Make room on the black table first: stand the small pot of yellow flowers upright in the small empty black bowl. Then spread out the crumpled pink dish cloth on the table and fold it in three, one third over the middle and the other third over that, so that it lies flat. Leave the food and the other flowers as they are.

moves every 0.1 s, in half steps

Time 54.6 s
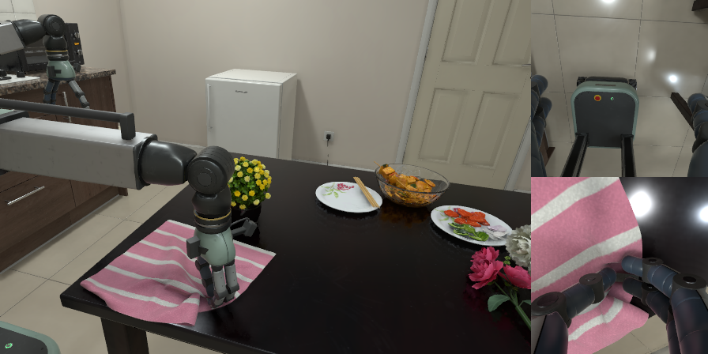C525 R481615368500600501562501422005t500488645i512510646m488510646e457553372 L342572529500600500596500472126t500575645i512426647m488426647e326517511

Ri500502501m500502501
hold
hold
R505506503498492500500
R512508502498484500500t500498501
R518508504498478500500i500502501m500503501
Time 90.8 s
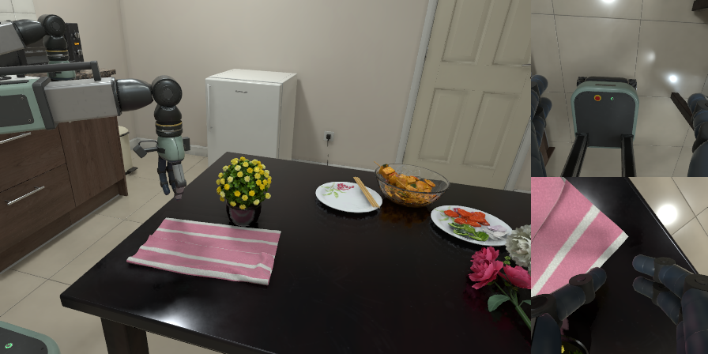C525 R448601438500600500443500582025t500479646i512520647m488520646e424541430 L342572529500600500596500472126t500575645i512426647m488426647e326517511

R494556460
R493556466
R495554474
R497546485
R498540491
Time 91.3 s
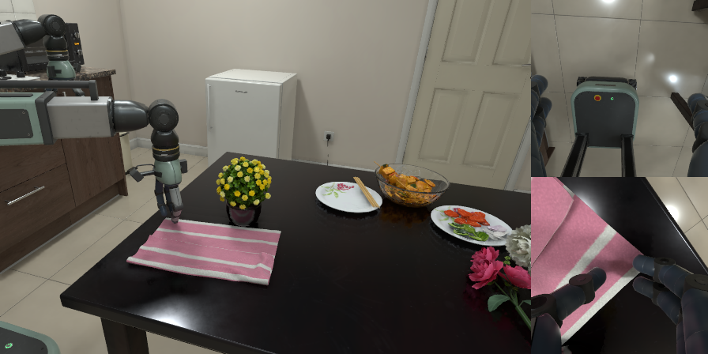C525 R447613431500600500443500582025t500479646i512520647m488520646e423551424 L342572529500600500596500472126t500575645i512426647m488426647e326517511

R498524498
hold
hold
Rt500506500i500496501m500496501
hold
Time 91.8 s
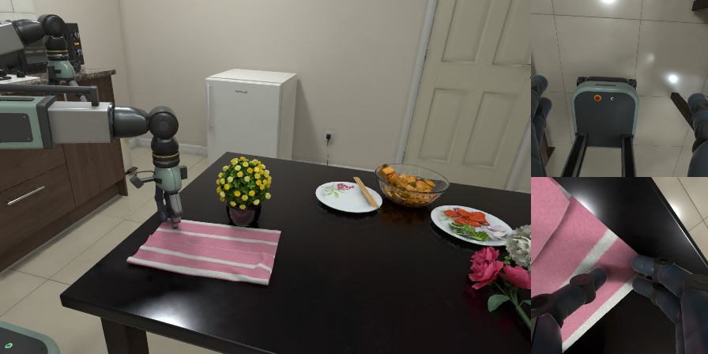C525 R447615431500600500443500582020t500481646i512518646m488519647e423553424 L342572529500600500596500472126t500575645i512426647m488426647e326517511

R500504500500500500500i500496500m500496500
Rt500506500i500495500m500495500
Rt500506500i500495500m500495500
hold
Rt500506499i500496500m500495500
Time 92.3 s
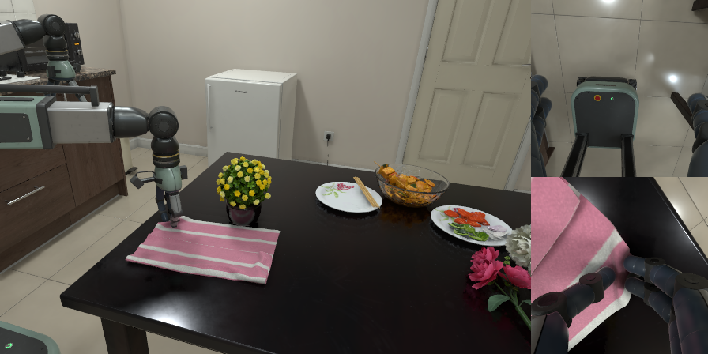C525 R447615431500600500443500582007t500488646i512512646m488512646e423553424 L342572529500600500596500472126t500575645i512426647m488426647e326517511

R498504502t500506499i500496500m500495500
Ri500496500
Rt500505500i500496500m500496500
Rt500504500m500496500
Rt500505500i500496500
Rt500500499i500495500m500495500
Rt500504498i500498499m500497499
Rt500508497i500495498m500494498
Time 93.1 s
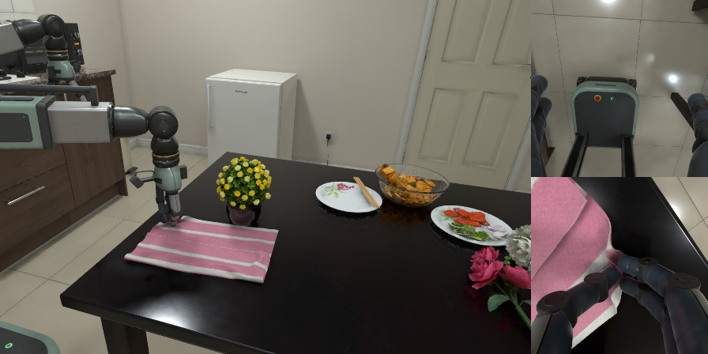C525 R447615431500600500443500582000t500492646i512507647m488507647e423553424 L342572529500600500596500472126t500575645i512426647m488426647e326517511

Rt500512495i500494497m500493497
Rt500512495i500493497
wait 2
R501498496500506500500
R504492491500514500500
R508484483500524500500
R510476480500530500500
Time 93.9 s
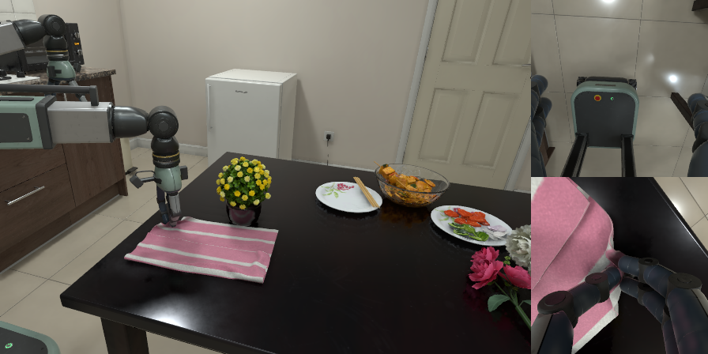C525 R447615430500600500449500586000t500493646i512507647m488507647e423552423 L342572529500600500596500472126t500575645i512426647m488426647e326517511

R511472478500532500500
R511472478500532500500
R511474476500534500500
R512476474500534500500
R512482472500534500500
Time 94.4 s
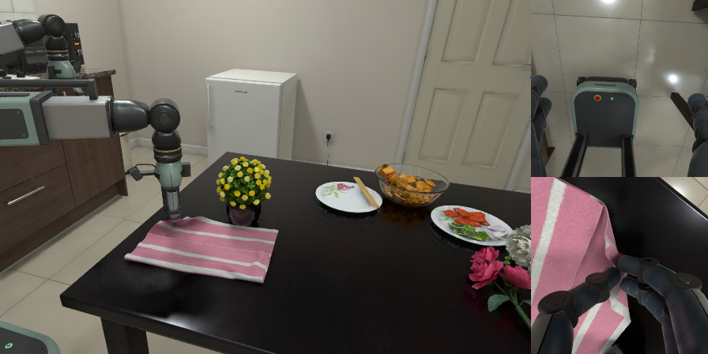C525 R450609424500600500471500596000t500493646i512507647m488507647e425548419 L342572529500600500596500472126t500575645i512426647m488426647e326517511

R510488471500534500500
R510492469500534500500
R508494469500534500500
R508496469500534500500
R509496467498534500500
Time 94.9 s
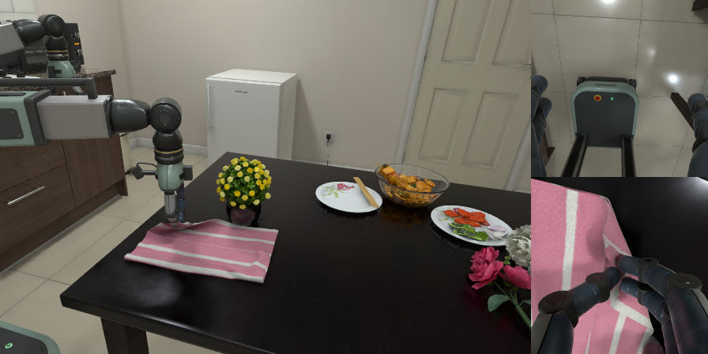C525 R452608418500600501496499600000t500493646i512507647m488507647e427547413 L342572529500600500596500472126t500575645i512426647m488426647e326517511

R509496467498534500500
R508496469498532500500
R506498471500534500500
R502498472500534500500
R497498473500534500500
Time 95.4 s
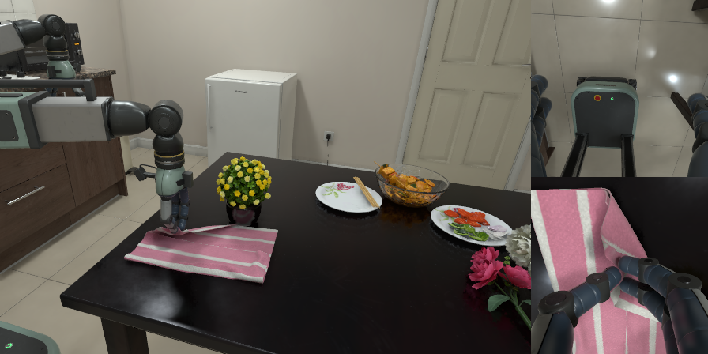C525 R454608411500600500520500598000t500493646i512507647m488507647e429547408 L342572529500600500596500472126t500575645i512426647m488426647e326517511

R495498474500534500500
R495498476500534500500
R493498476500532500500
R493498476500532500500
R493498476500534500500
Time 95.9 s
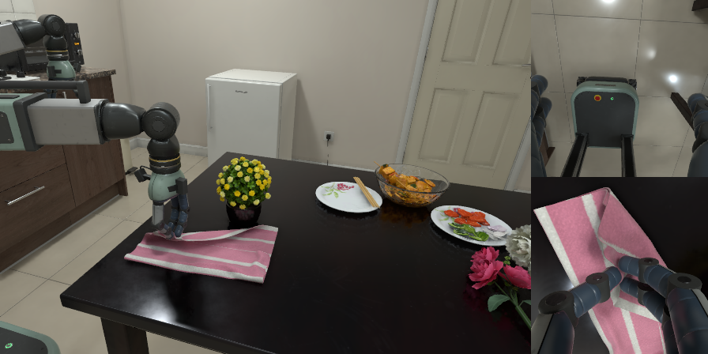C525 R453608406500600500544500590000t500493646i512507647m488507647e428547404 L342572529500600500596500472126t500575645i512426647m488426647e326517511

R493498476500534500500
R492498478500534500500
R490498480500534500500
R487498483498534500500
R485498485498534500500
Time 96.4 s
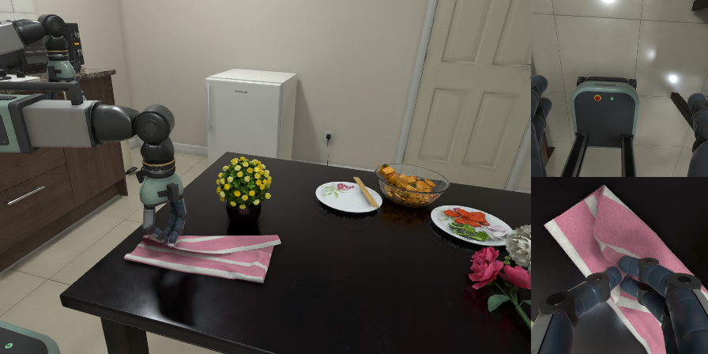C525 R451608401500600500565500576000t500493646i512507647m488507647e426547400 L342572529500600500596500472126t500575645i512426647m488426647e326517511

R484498487500534500500
R484498487500534500500
R484500487500534500500
R484500487500532500500
R486500487500530500500
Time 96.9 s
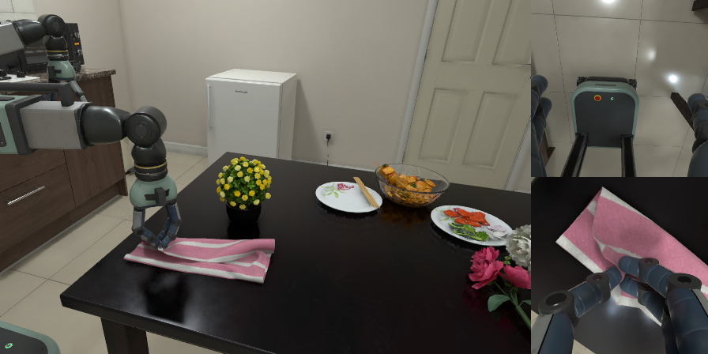C525 R448608398500600500582500558000t500494646i512507647m488507647e423547397 L342572529500600500596500472126t500575645i512426647m488426647e326517511

R488498491500526500500
R489498494500520500500
hold
hold
hold
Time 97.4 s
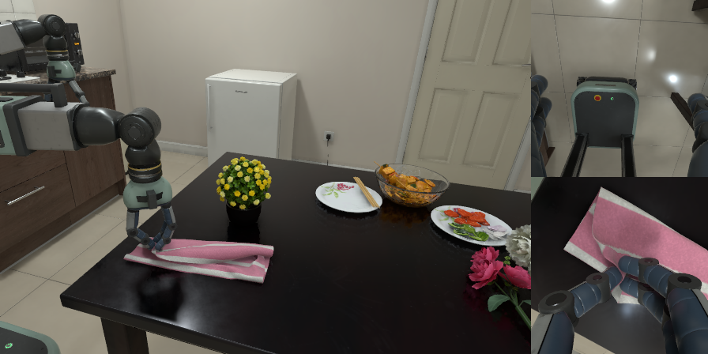C525 R446608397500600500589500546000t500494646i512507647m488507647e421547396 L342572529500600500596500472126t500575645i512426647m488426647e326517511

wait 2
R499492506500506500500
R500488512500514500500
R498480520498520500500
R497478524498524500500
R496476528500526500500
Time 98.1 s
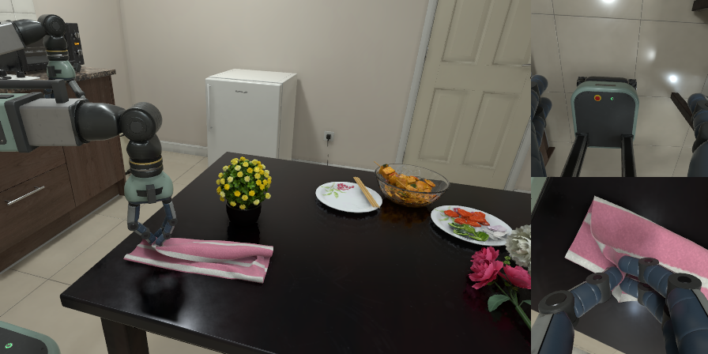C525 R446606399500600500593500538000t500494646i512507647m488507647e421545399 L342572529500600500596500472126t500575645i512426647m488426647e326517511

R496476528500528500500
R498478530500528500500
R498478528500528500500
R496482528500528500500
R496484528500528500500
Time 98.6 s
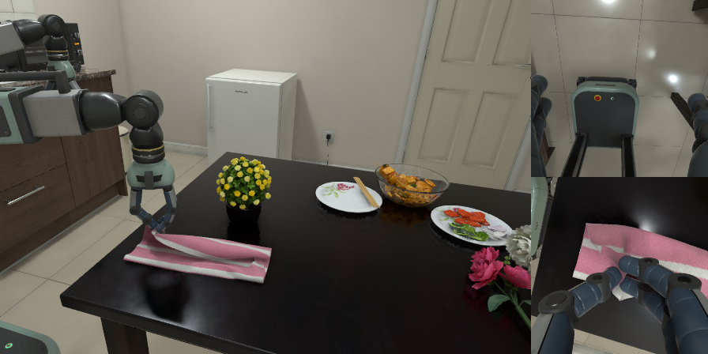C525 R446602405500600500598500518000t500494646i512507647m488507647e421542403 L342572529500600500596500472126t500575645i512426647m488426647e326517511

R496486530500528500500
R496488528500526500500
R497490524500522500500
R498492518500518500500
hold
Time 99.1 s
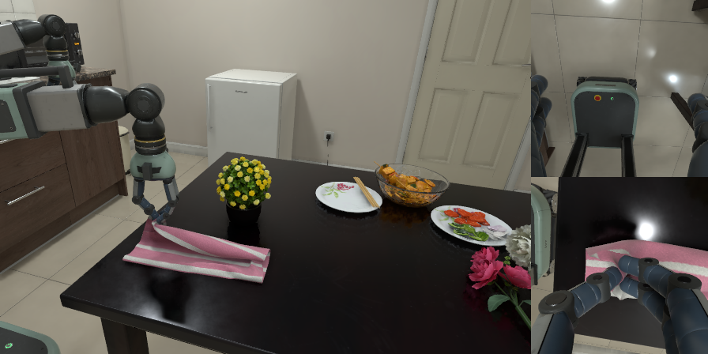C525 R446600410500600500600500500000t500494646i512507647m488507647e421540407 L342572529500600500596500472126t500575645i512426647m488426647e326517511

R499496506
hold
hold
hold
R501498496500506500500
R502496490500514500500
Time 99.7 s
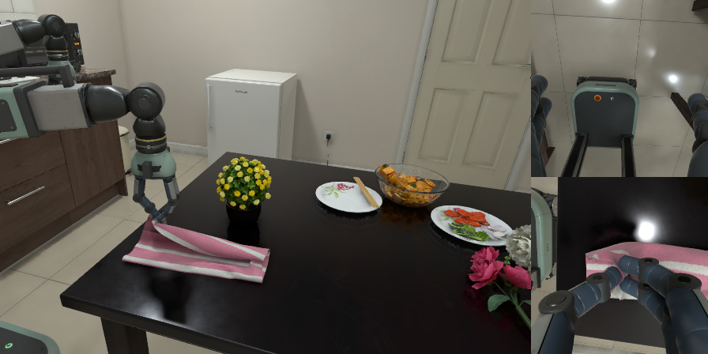C525 R446599411500600500600500497000t500494646i512507647m488507647e421540408 L342572529500600500596500472126t500575645i512426647m488426647e326517511

R503496484500520500500
R506496483500524498500
R506498483500524498500
R506498483500526498500
R506498481500526500500
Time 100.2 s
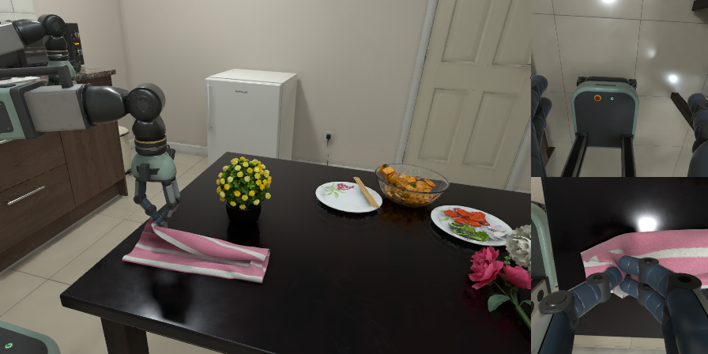C525 R447599408500600500598500481000t500494646i512507647m488507647e422540405 L342572529500600500596500472126t500575645i512426647m488426647e326517511

R506498479500526500500
R509500477500524500500
R512500474500524500500
R514502470500524500500
R517502467498524500500
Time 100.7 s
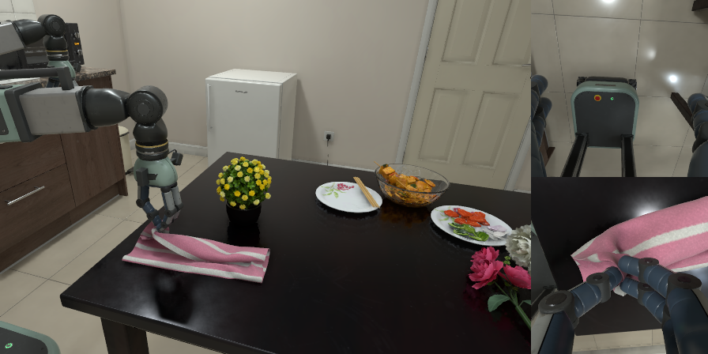C525 R449600402500600500593500463000t500494646i512507647m488507647e424540401 L342572529500600500596500472126t500575645i512426647m488426647e326517511

R515504468498522500500
R514502474498518500500
R507500485500512500500
R504498493
hold
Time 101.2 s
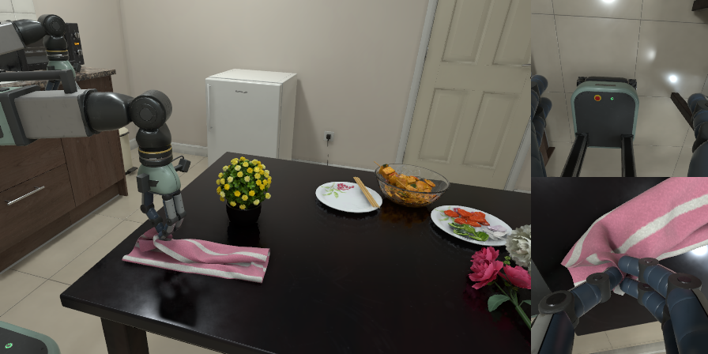C525 R452600397500600500588500452000t500494646i512507647m488507647e427541397 L342572529500600500596500472126t500575645i512426647m488426647e326517511

hold
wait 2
R497500505500494498500
R496500509500486498500
R495500513500478500500
R494500517500472500500
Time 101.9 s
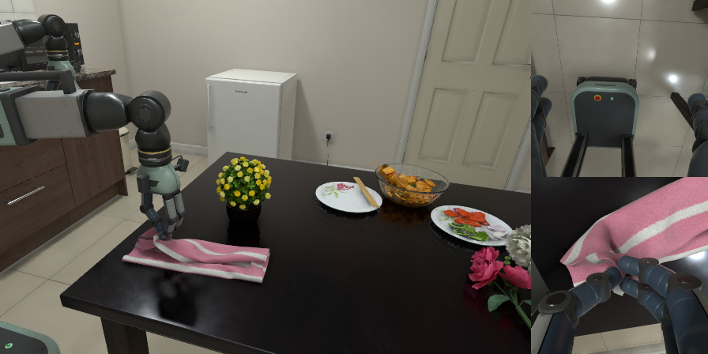C525 R451601398501600500591499458000t500494646i512507647m488507647e426541398 L342572529500600500596500472126t500575645i512426647m488426647e326517511

R494500517500470500500
R492502519500470500500
R492502519500470500500
R492502519500468500500
R494500519500468500500
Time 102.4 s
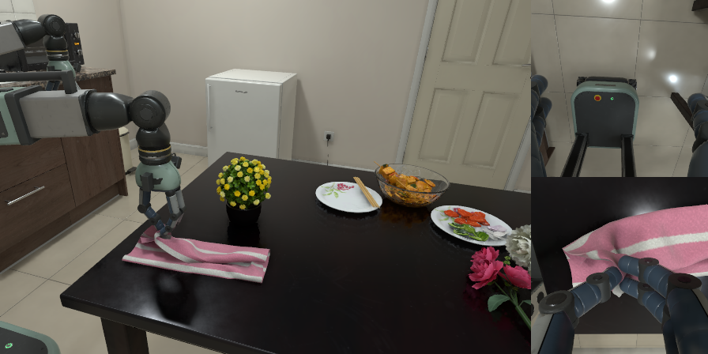C525 R450602402501600500598499479000t500494646i512507647m488507647e425542401 L342572529500600500596500472126t500575645i512426647m488426647e326517511

R494500519500468500500
R494500519500470500500
R494500519500470500500
R494500519500470500500
R494502519500468500500
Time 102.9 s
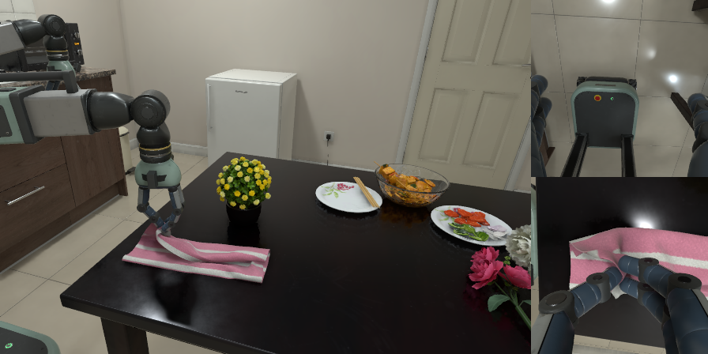C525 R449602406500600500600500502000t500494646i512507647m488507647e424542404 L342572529500600500596500472126t500575645i512426647m488426647e326517511

R492502517500468500500
R492502517500468500500
R492500519500470500500
R494500519500470500500
R494500519500470500500
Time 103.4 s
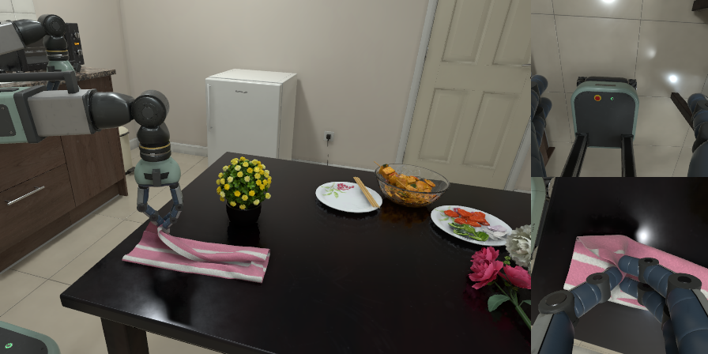C525 R448603410500600500597500525000t500494646i512507647m488507647e423543407 L342572529500600500596500472126t500575645i512426647m488426647e326517511

R494500519502468500500
R492500517502468500500
R492498517500468500500
R492498517500468500500
R492498517500470500500
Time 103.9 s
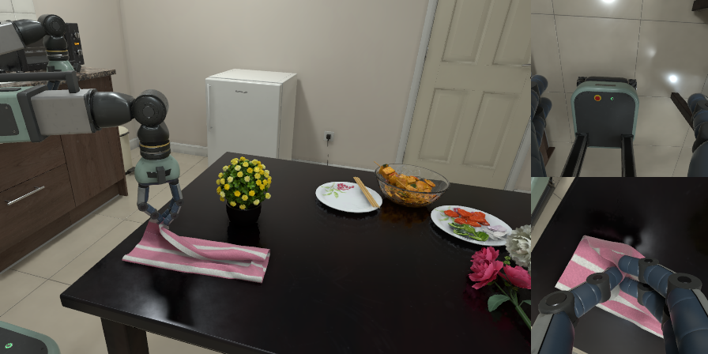C525 R447603414500600500588500547000t500494646i512507647m488507647e422543410 L342572529500600500596500472126t500575645i512426647m488426647e326517511

R490498516500470500500
R491496514500470500500
R491496514500468500500
R490496516500468500500
R490496516500468500500
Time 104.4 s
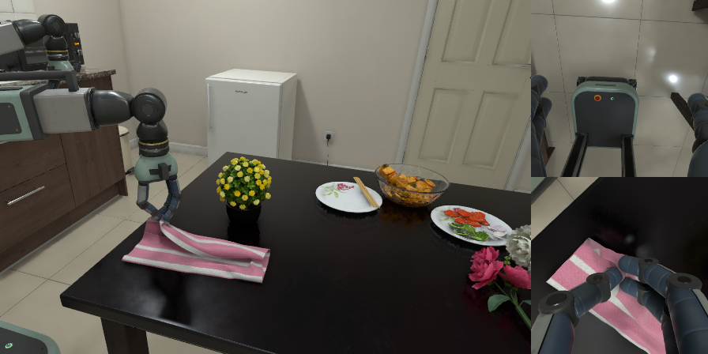C525 R445603417500600501576500565000t500494646i512507647m488507647e420543412 L342572529500600500596500472126t500575645i512426647m488426647e326517511

R490496516500470500500
R493496515500470500500
R493498515500472500500
R493498513500476500500
R494498509500480500500
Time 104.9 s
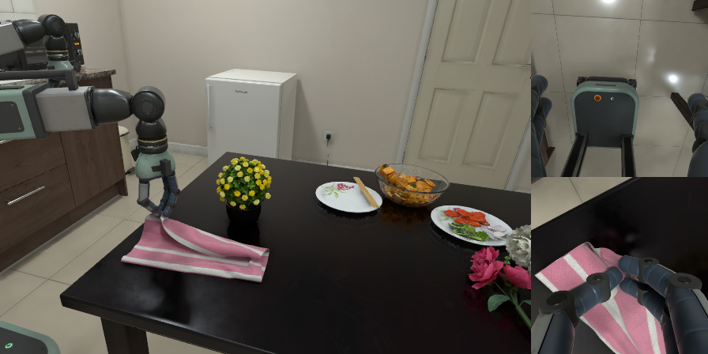C525 R444603420500600500560500580000t500494646i512507647m488507647e419543415 L342572529500600500596500472126t500575645i512426647m488426647e326517511

hold
R497498504
hold
hold
hold
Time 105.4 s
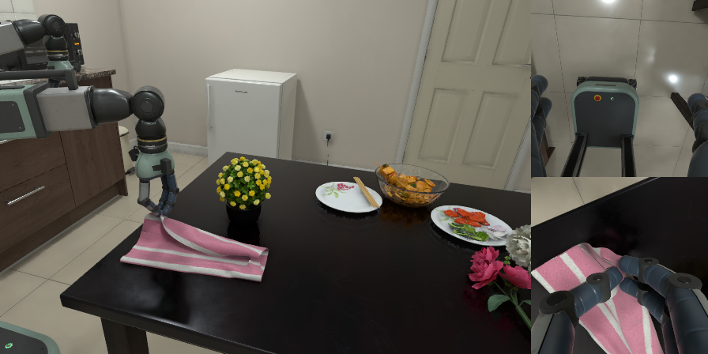C525 R443603421500600500556500583000t500494646i512507647m488507647e419543415 L342572529500600500596500472126t500575645i512426647m488426647e326517511

R500498492500506500500
R500498482500512500500
R500500469500520500500
R499500463500526500500
R500500459500530500500
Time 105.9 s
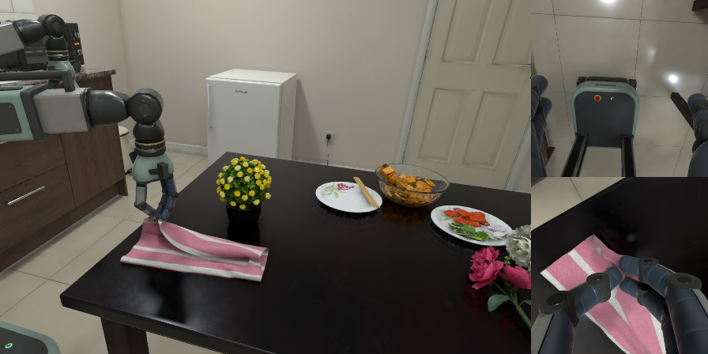C525 R443603416500600501565500576000t500494646i512507647m488507647e419543412 L342572529500600500596500472126t500575645i512426647m488426647e326517511

R498500459498530500500
R498502459498530500500
R497506456498530500500
R493508456500530500500
R491512455500530500500
